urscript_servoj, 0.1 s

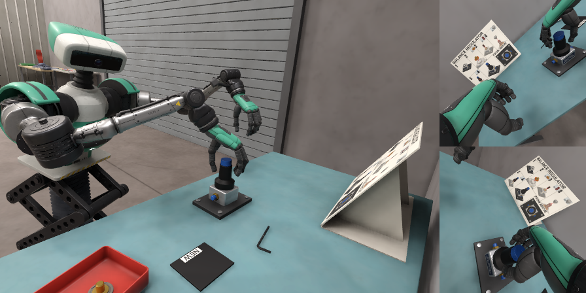R joints 101 31 -70 79 68 -75 26, 674 -94 111, 0 0 -100, 94 34 0, 49, tips 15 15 124, 22 78 125, 4 79 125, -13 79 122, -27 81 110. L joints 98 39 -55 79 73 -82 7, 660 175 163, 0 0 -100, -88 47 0, 45, tips 15 -17 125, 21 -76 126, 4 -76 125, -12 -76 122, -28 -79 109. Torso joints 154. Camera 849 -761 399, -27 91 -31, 95 31 7
servoj([1.7658, 0.5452, -1.2152, 1.3788, 1.1782, -1.3045, 0.4507]) # right
rq_move(126) # right
set_thumb([0.015, 0.015, 0.124]) # right
set_index([0.022, 0.078, 0.125]) # right
set_middle([0.004, 0.079, 0.125]) # right
set_ring([-0.013, 0.079, 0.122]) # right
set_little([-0.027, 0.081, 0.110]) # right
servoj([1.7137, 0.6723, -0.9663, 1.3792, 1.2808, -1.4392, 0.1251]) # left
rq_move(137) # left
set_thumb([0.015, -0.017, 0.125]) # left
set_index([0.021, -0.076, 0.126]) # left
set_middle([0.004, -0.076, 0.125]) # left
set_ring([-0.012, -0.076, 0.122]) # left
set_little([-0.028, -0.079, 0.109]) # left
set_torso([0.154])

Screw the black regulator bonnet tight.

servoj([1.7457, 0.5512, -1.1766, 1.3404, 1.2761, -1.2732, 0.2344]) # right
set_thumb([0.015, 0.016, 0.124]) # right
set_little([-0.028, 0.081, 0.109]) # right
rq_move(136) # left
set_ring([-0.012, -0.077, 0.122]) # left
